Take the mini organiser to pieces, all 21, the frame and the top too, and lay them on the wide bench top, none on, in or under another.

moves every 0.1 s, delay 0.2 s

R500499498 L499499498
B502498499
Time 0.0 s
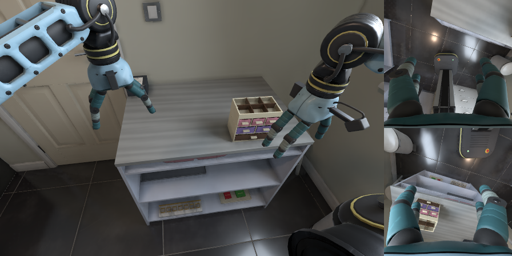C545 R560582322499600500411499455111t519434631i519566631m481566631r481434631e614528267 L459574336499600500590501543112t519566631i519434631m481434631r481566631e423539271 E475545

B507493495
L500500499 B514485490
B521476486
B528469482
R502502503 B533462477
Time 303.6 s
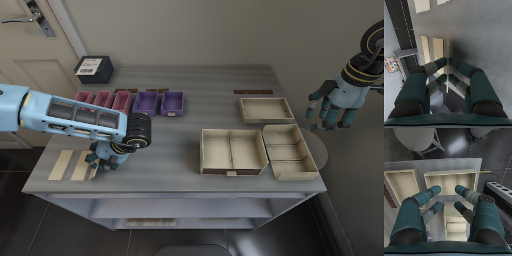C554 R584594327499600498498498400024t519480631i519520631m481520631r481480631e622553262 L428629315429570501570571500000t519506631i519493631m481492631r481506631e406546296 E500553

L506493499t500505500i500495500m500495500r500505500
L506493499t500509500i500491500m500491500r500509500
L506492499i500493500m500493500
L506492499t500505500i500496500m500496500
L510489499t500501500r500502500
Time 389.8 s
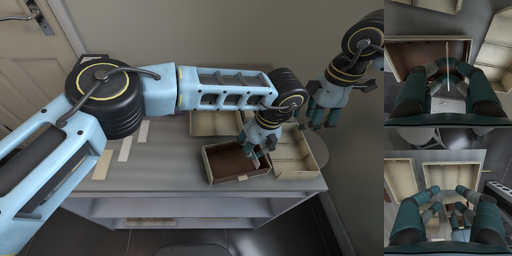C553 R572595327499600499502499400027t518478631i519522631m481522631r481478631e616554267 L540617316499600500598501520000t519506631i519493631m481494631r481507630e466549298 E500553

L495472499
L487473501500501501500
L477479504500503502500
L462486507500505504500
L450492510499506506500
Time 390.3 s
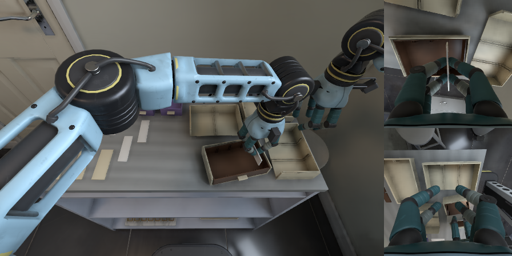C553 R572595327499600499502499400027t518478631i519522631m481522631r481478631e616554267 L538609317499600501598501519000t519506631i519493631m481494631r481507630e462544299 E500553

L439494512499507508500
L433496513499508509500
L431496514499508509500
L430497515499508510500
L431499516498508511500t500488494i500520489m500520490r500482491
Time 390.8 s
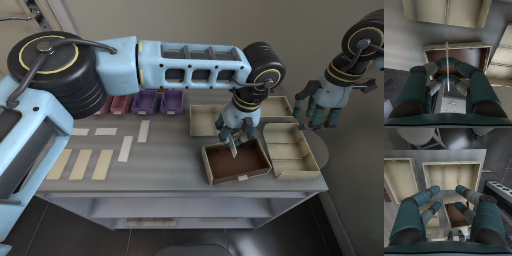C553 R572595327499600499502499400027t518478631i519522631m481522631r481478631e616554267 L521606320492600501599508512000t519506631i519493631m481494631r481507630e450542302 E500553

L434501518498508514500e470492500
L440504521498506518500
L447506524499503522500
L454509527500501524500
L459511529500500525500
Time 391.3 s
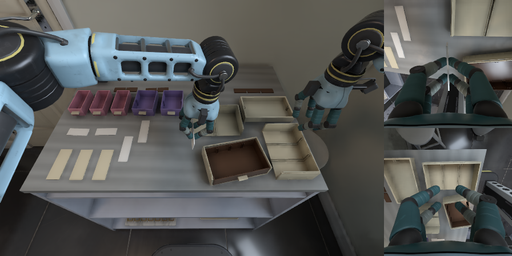C553 R572595327499600499502499400027t518478631i519522631m481522631r481478631e616554266 L495606327478597501597522501000t519506631i519493631m481495631r481508630e435539303 E500553

L462513530500500525500
L465513529500500525500
L470512525501500524500
L476511520501501522500
L482510515501501519500
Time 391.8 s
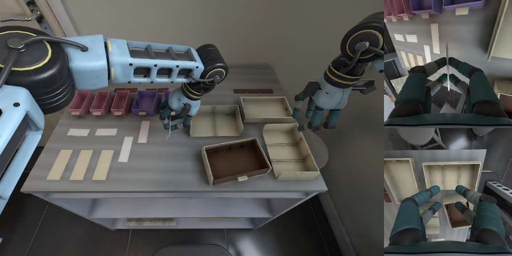C553 R572596327499600499502499400027t518478631i519522631m481522631r481478631e616554266 L478611338449586500586551500000t519506631i519493631m481495631r481508630e441542303 E500553

L486509511501501514500
L488511509501501509500
L489513507
L490516506
L491518504
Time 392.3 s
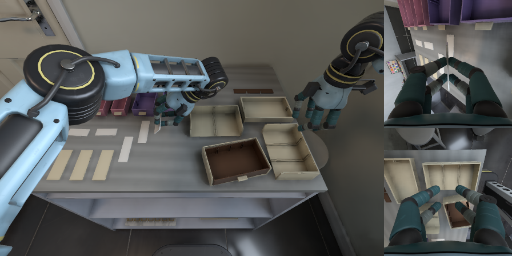C553 R572596327499600499502499400027t518478631i519522631m481522631r481478631e616554266 L470615345430572500572570500000t519506631i519493631m481495632r481508630e450547302 E500553

L493520502
L495521500
L496520500
L497521499
L497519499
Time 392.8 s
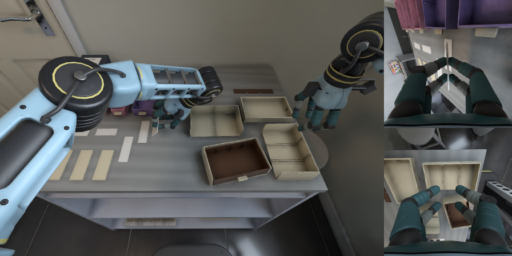C553 R572596327499600499502499400027t518478631i519522631m481522631r481478631e616554266 L468622347429570500570571500000t519506631i519493631m481495632r481508630e451552303 E500553

L497517498
L497511499
hold
hold
hold
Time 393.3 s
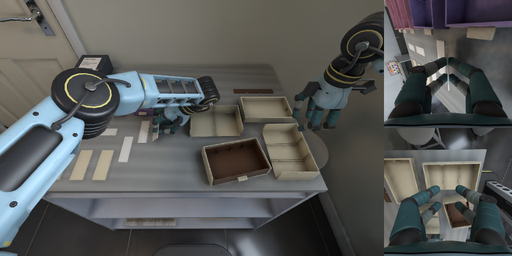C553 R572596327499600499502499400027t518478631i519522631m481522631r481478631e616554266 L467629347429570501570571500000t519506631i519493631m481495632r481508630e452556302 E500553

hold
L501497499t500494497i500511495m500510495r500490495
L503495499t500501500i500501500m500501500r500501500
L505494498t500502500i500498500m500498500r500502500
L505493498t500504500i500496500m500496500r500504500
L505493499t500508500i500491500m500489499r500508500
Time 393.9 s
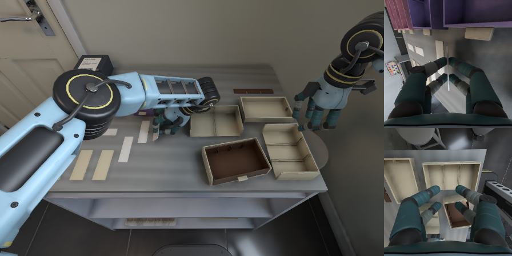C553 R572596327499600499502499400027t518478631i519522631m481522631r481478631e616554266 L467629347429570501570571500000t519507631i519492631m481494632r481509631e452557302 E500553

L505492499t500508500i500491500r500509500
L505492499i500495500m500493499r500504500
L506491499t500502500i500499500m500498500
L510489499
L514486499
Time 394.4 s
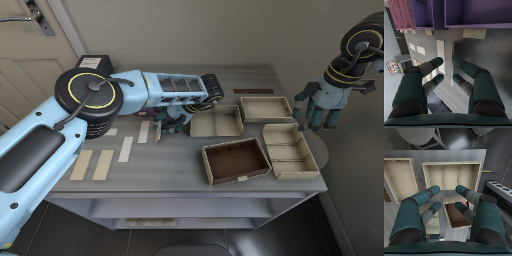C553 R572596327499600499502499400027t518478631i519522631m481522631r481478631e616554266 L470626347429570501570571500016t519516631i519484631m481484631r481517631e454555302 E500553

L515485499
L513486498
L508490498
hold
hold
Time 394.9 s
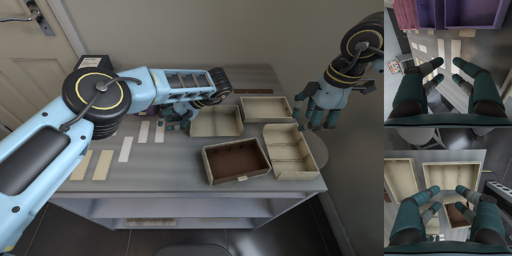C553 R572596327499600499502499400027t518478631i519522631m481522631r481478631e616554266 L475622347429570501570571500015t519516631i519484631m481484631r481516631e457555301 E500553

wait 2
L500498497501498499500t500509500i500491500m500491500r500509500
L502497495502497497500
L505494492503494495500
L508492489504492492500
L511489485505489489500i500498500
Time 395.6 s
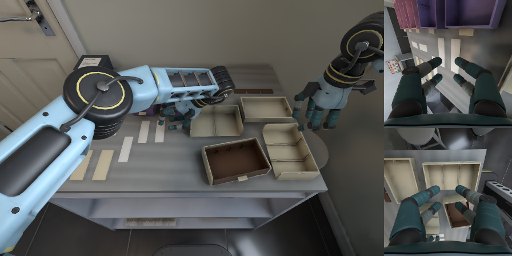C553 R572596327499600499502499400027t518478631i519522631m481522631r481478631e616554266 L476620346430571500571570502029t519523631i519478631m481478631r481523631e458553301 E500553

L514487482507486487500
L516485479508484485500
L517484478508483484500
L517483478508483483500
L517483478508483483500
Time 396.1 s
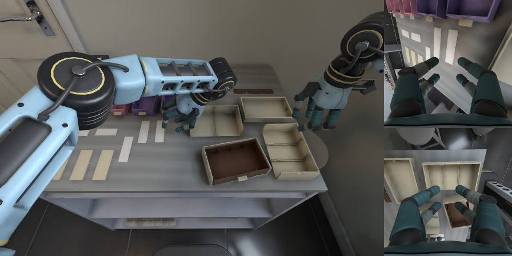C553 R572596327499600499502499400027t518478631i519522631m481522631r481478631e616554266 L482617340442581497579558519033t519525631i519475631m481475631r481525631e450547302 E500553

L518483477508482483500
L519483476508482483500
L520484476508482483500
L520485476507482484500
L521488476507482484500
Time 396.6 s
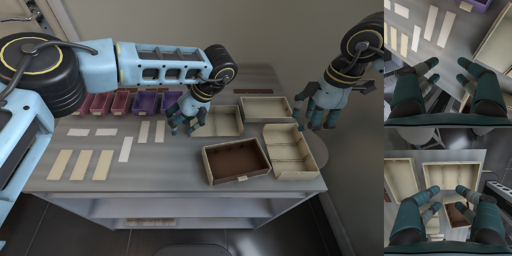C553 R572596327499600499502499400027t518478631i519522631m481522631r481478631e616554266 L489611333460592496583538541034t519525631i519475631m481475631r481525631e442543303 E500553

L522490476507482484500
L522492477507481487500
L522493478505479490500
L522495479503477493500e507495499
L523497480502476495500
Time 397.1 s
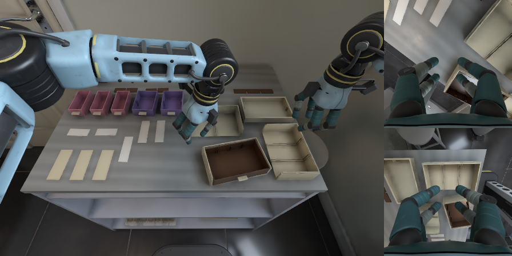C553 R572596327499600499502499400027t518478631i519522631m481522631r481478631e616554266 L498607325480598499576516563034t519525631i519475631m481475631r481525631e435539303 E500553

L523499481502475496500
L522500481502475496500
L523501481502475496500
L524502480502475496500
L526502480502475497500
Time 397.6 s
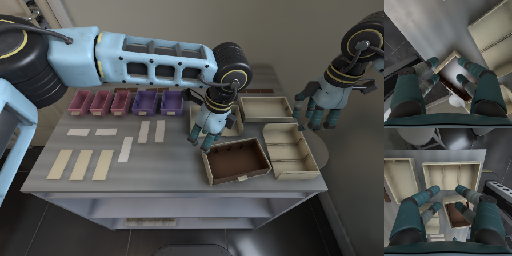C553 R572596327499600499502499400027t518478631i519522631m481522631r481478631e616554266 L507605318488599499554508584034t519525631i519475631m481475631r481525631e439537302 E500553

L526502480501475497500
L526502480501476497500
L526503479501476496500
L526502480502476496500
L525502481502475496500
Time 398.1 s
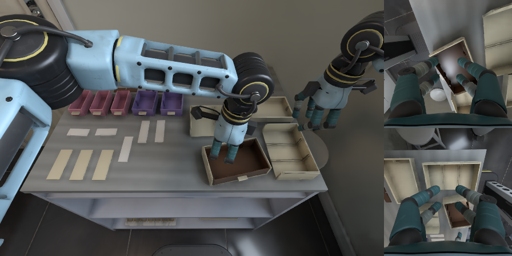C553 R572596327499600499502499400027t518478631i519522631m481522631r481478631e616554267 L518606310493600498520504598034t519525631i519475631m481475631r481525631e447537302 E500553

L520502484502477496500
L515502487502479497500
L510502490501483497500
L508504491501488498500
L509509491
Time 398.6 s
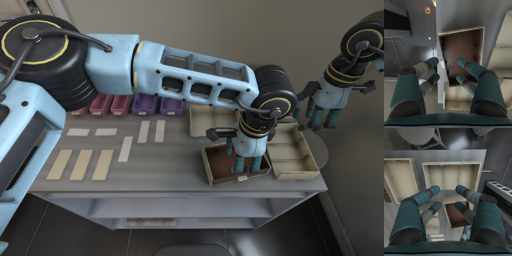C553 R572596327499600499502499400027t518478631i519522631m481522631r481478631e616554267 L526607305498600499492501600034t519525631i519475631m481475631r481525631e452537301 E500553

L509514492500496499500
L507519493
L504522495
L501521497
L500519499
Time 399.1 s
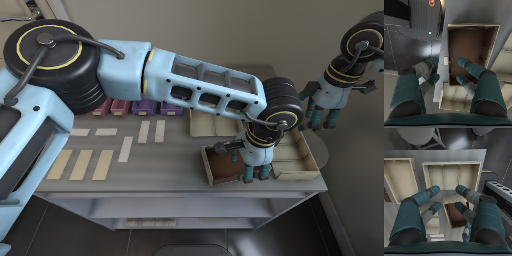C553 R572596327499600499502499400027t518478631i519522631m481522631r481478631e616554267 L530611302499600499481501598034t519525631i519475631m481475631r481525631e455538300 E500553

L499512499
hold
hold
hold
L499500499
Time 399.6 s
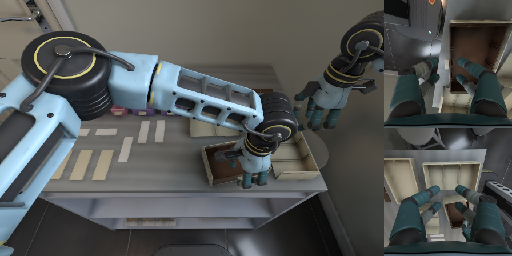C553 R572596327499600499502499400027t518478631i519522631m481522631r481478631e616554267 L531618301499600499480501598034t519525631i519475631m481475631r481525631e457541300 E500553

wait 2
L499502499
L499504499
L499506499
L500507498
L500507498
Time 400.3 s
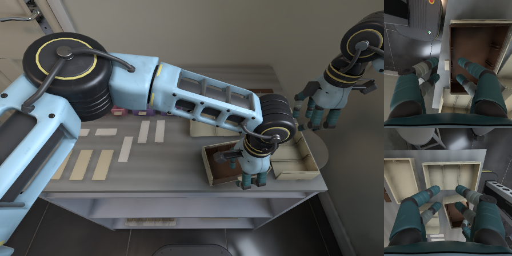C553 R572596327499600499502499400027t518478631i519522631m481522631r481478631e616554267 L530619301499600499480501598034t519525631i519475631m481475631r481525631e457542300 E500553

L500507499
L499507499
L499508499
L499508499
L499508499
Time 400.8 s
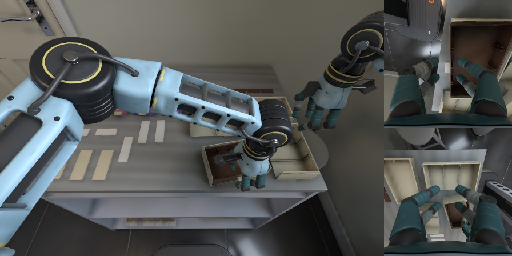C553 R572596327499600499502499400027t518478631i519522631m481522631r481478631e616554267 L531622301500600499480501598034t519525631i519475631m481475631r481525631e457543300 E500553

L499507498
L499507498
L499507498
L499508499
L499506499
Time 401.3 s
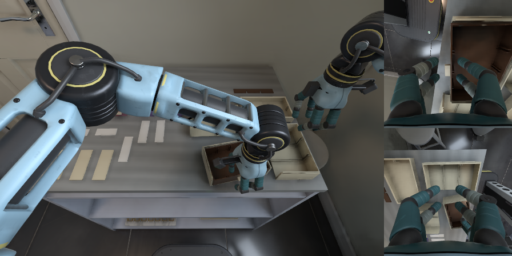C553 R572596327499600499502499400027t518478631i519522631m481522631r481478631e616554267 L531625301499600499480501598034t519525631i519475631m481475631r481525631e458545300 E500553

L499504499
hold
hold
hold
Lt500495500i500505500m500506500r500496500
hold
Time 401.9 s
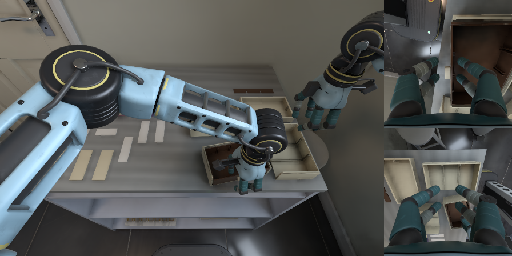C553 R572596327499600499502499400027t518478631i519522631m481522631r481478631e616554267 L531627301500600499480501598034t519525631i519475631m481475631r481525631e458546300 E500553

Lt500495500i500505500r500496500
Lt500495500i500505500m500506500r500496501
Lt500495500i500505500m500506500r500496501
Lt500495500i500505500m500506500r500496500
Lt500495500i500505500m500506500r500494500
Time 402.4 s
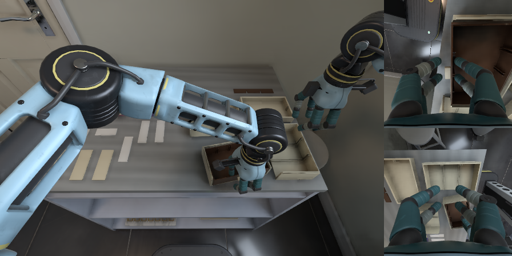C553 R572596327499600499502499400027t518478631i519522631m481522631r481478631e616554267 L531627301500600499480501598021t519518631i519481631m481482631r481520631e458546300 E500553

Lt500495500i500505500m500506500r500494500
Lt500499500i500505500m500506500r500494500
Li500505500m500501500r500499500
Li500505500m500501499
Li500505500
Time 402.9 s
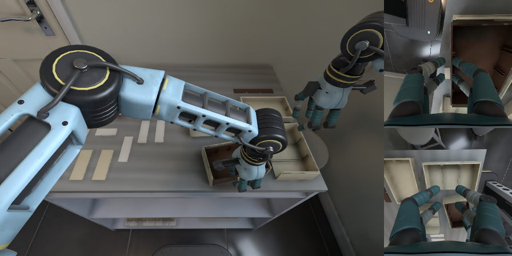C553 R572596327499600499502499400027t518478631i519522631m481522631r481478631e616554267 L531627301500600499480501598010t519514632i519488631m481487632r481515632e458546300 E500553

Li500505500
Lt500495498i500505498m500508497r500492497
Lt500488495i500514492m500519492r500482492
Lt500482492i500522486m500528485r500472486
Lt500482491i500522485m500531482r500472485
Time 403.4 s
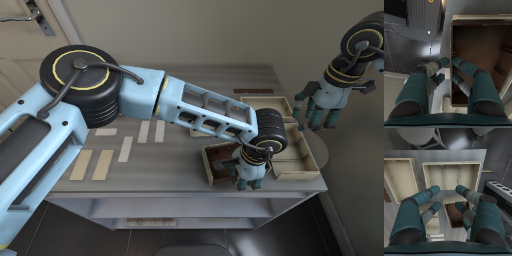C553 R572596327499600499502499400027t518478631i519522631m481522631r481478631e616554267 L531627301500600499480501598000t519512631i519496630m481487632r481513631e458546300 E500553

Li500520487m500531482
L499497498t500484492
L500495498m500530483
L500493497
L500492497
L499491497
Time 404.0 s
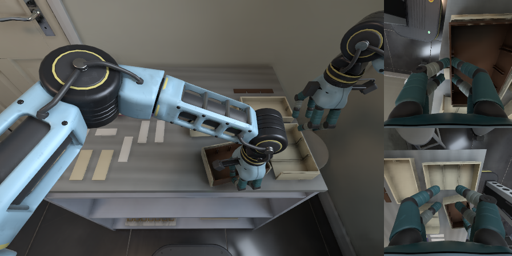C553 R572596327499600499502499400027t518478631i519522631m481522631r481478631e616554267 L531627301500600499481501598000t519510630i519498629m481488631r481512631e458546300 E500553

L499491498
L499491498
L499492498
L499492498
L499492498
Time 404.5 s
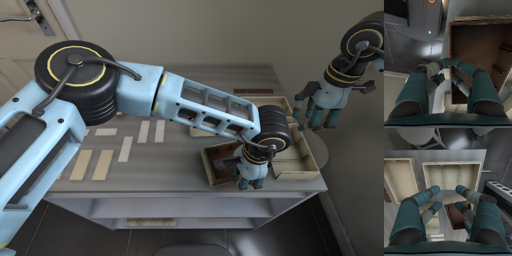C553 R572596327499600499502499400027t518478631i519522631m481522631r481478631e616554267 L531624300500600499481501598000t519510630i519498629m481488631r481512631e458544300 E500553

hold
hold
hold
hold
L499494499
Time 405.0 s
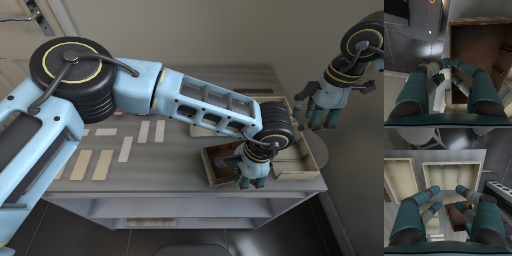C553 R572596327499600499502499400027t518478631i519522631m481522631r481478631e616554267 L531621300500600499481501598000t519510630i519498629m481488631r481512631e457543300 E500553

L499488499
L499482499
L499478498
L497475498t500485493m500531482
L495475498501500501500
L490478499
